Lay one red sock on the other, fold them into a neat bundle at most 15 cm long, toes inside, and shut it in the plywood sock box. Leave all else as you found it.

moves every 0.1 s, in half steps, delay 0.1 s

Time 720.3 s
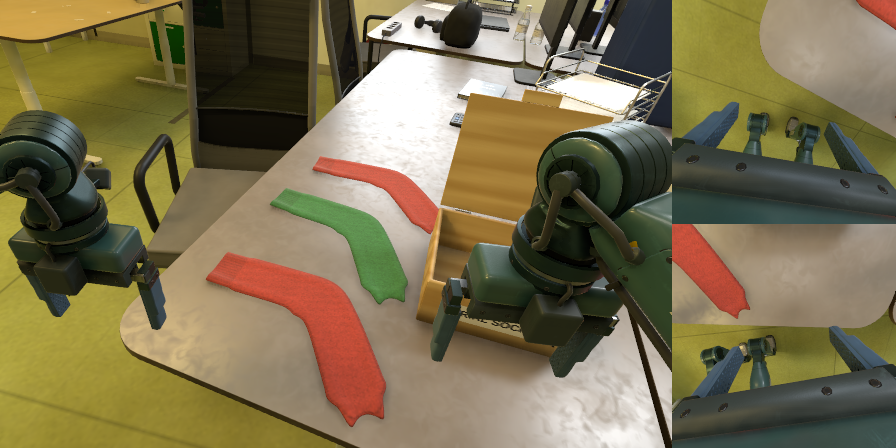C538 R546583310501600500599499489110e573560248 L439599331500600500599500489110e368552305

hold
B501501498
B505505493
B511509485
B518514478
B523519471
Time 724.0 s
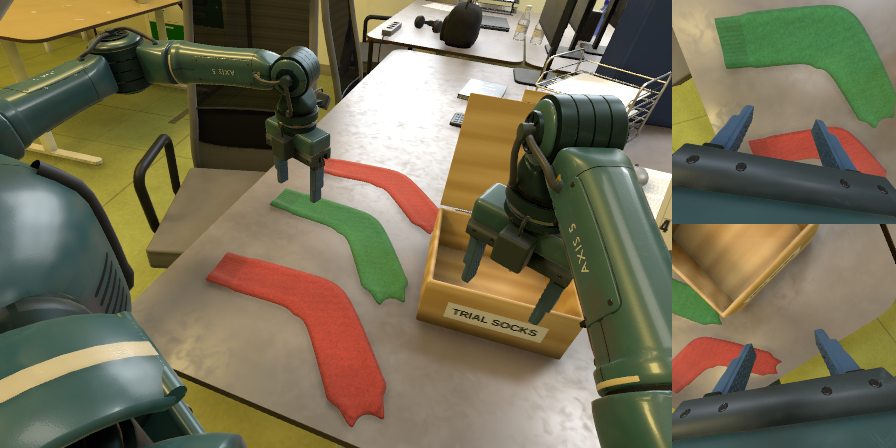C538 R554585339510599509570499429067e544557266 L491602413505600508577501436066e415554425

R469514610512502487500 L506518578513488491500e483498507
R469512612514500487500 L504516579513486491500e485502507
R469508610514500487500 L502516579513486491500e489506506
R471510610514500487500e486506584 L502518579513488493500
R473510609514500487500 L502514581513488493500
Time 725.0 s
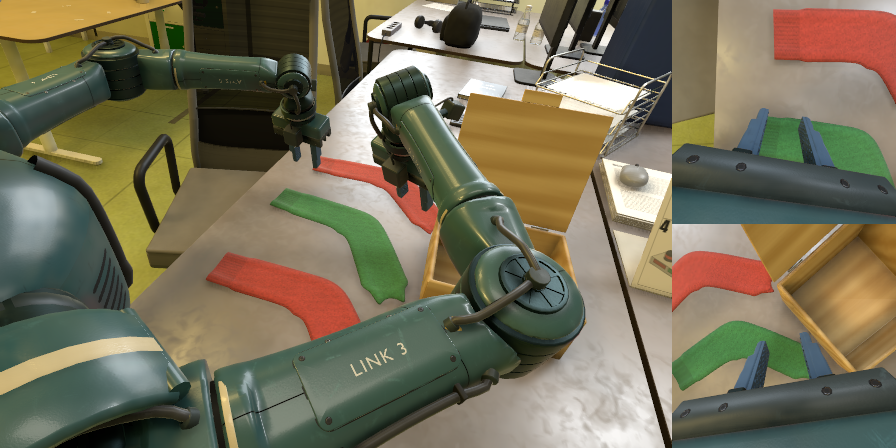C538 R540594398534589531569499428041e535559310 L493611455513594531590502456040e412559427

R511560596515500485500 L506516578513488491500
R520570588515500485500 L504516573511488494500
R526572578515500485500 L505514564511490494500
R526560560512500487500 L506510548509492494500
R522540540508500490500 L502506530505494497500
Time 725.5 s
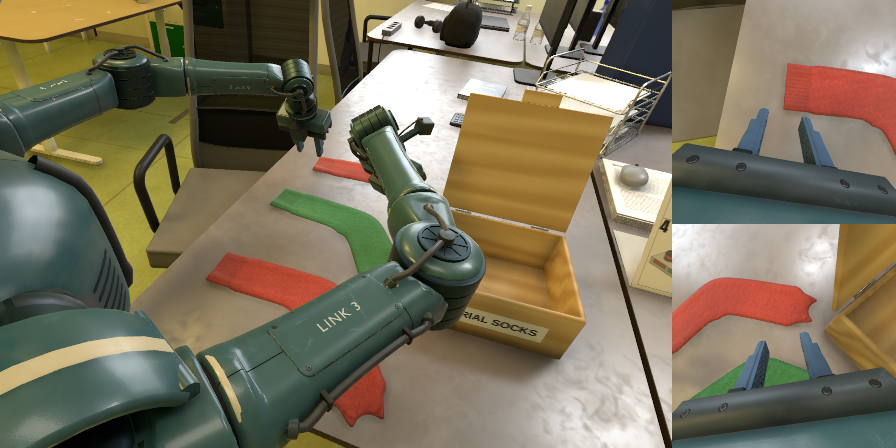C538 R544609420544580541568500427041e526566323 L494615473514590540594500466040e415561425

R514520520 L501502514
hold
hold
hold
hold
hold
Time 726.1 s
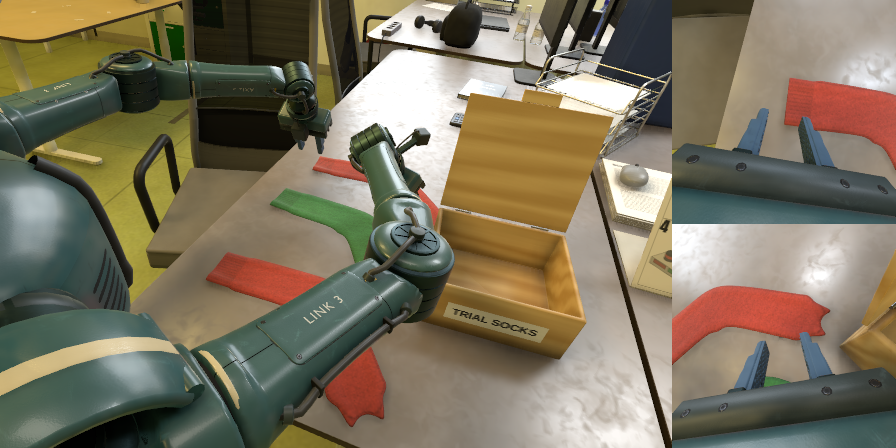C538 R547615426548576544568499427041e522569326 L494616477515589543595500468040e417562425

L505514505500502500500
L513530514498504500500
L518546519498506500500
L521552522498506500500
L516542517498504500500
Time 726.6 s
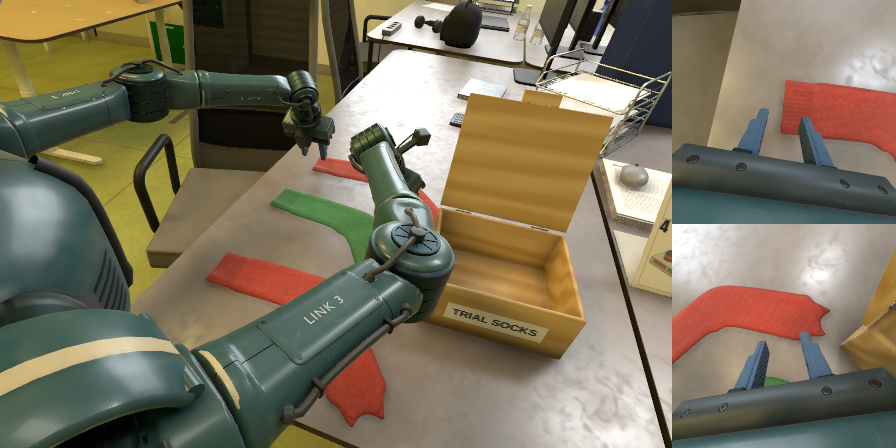C538 R547615426548576544568499427041e522569326 L497623480516590541594500465040e421565423

L510530510
R500500500 L505520505
L503518504
L502510502500502500500
hold
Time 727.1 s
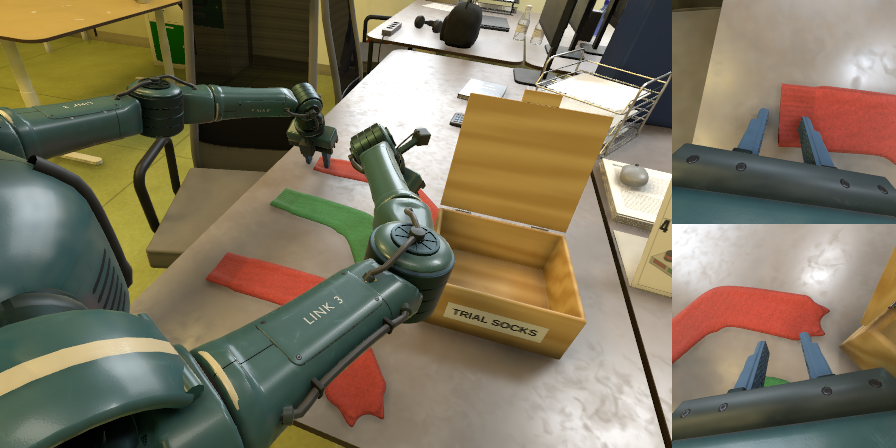C538 R547615426548576544568499427041e522569326 L499629483517590541593499463040e429570418

hold
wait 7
L500510500498500502489
L504508497
L505506495500498502481
L505506497500498502500
